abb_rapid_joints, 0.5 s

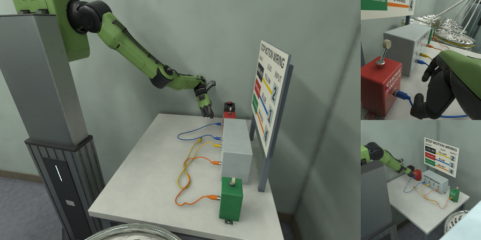R joints 12 41 55 -109 157, 269 -621 944, -13 -43 -90, -98 -8 18, 16, tips 17 25 107, 17 69 108, 6 43 74, -10 40 66. Torso joints 886. Base. Camera -676 -713 1406, 86 25 -45, 26 -96 -2
MoveAbsJ [12.3,41.2,54.9,-108.6,156.8], vmax, fine, tool0;
g_MoveTo 16.0;
Set_thumb [17.3,24.9,106.6];
Set_index [17.3,68.6,107.6];
Set_middle [6.4,43.2,73.7];
Set_ring [-9.9,40.5,66.1];
Set_torso [886.4];
Set_base [0.0,0.0,0.0];

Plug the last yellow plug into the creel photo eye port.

MoveAbsJ [6.5,40.9,65.3,-112.6,148.2], vmax, fine, tool0;
g_MoveTo 16.7;
Set_thumb [17.3,24.8,106.6];
Set_index [17.3,68.7,107.7];
Set_middle [6.4,44.1,72.9];
Set_ring [-9.9,40.7,65.7];
